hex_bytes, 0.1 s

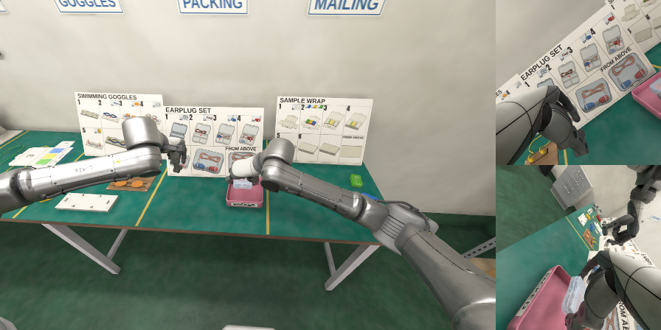R -19 536 471, 1 94 34, -99 -3 11, 45, tips 12 8 133, 17 91 133, 7 48 67, -11 46 60. L -238 473 500, 0 100 0, -7 0 -100, 6, tips 17 -35 123, 19 -67 124, 7 -47 80, -11 -44 71. Base. Head 3 43. Camera 627, 0 69 73, 100 0 0

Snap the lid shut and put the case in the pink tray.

80080280B800800800B51800800800800800800800800800800800800800800800800800800F0C800800800800800800800800800800800800800800800800800
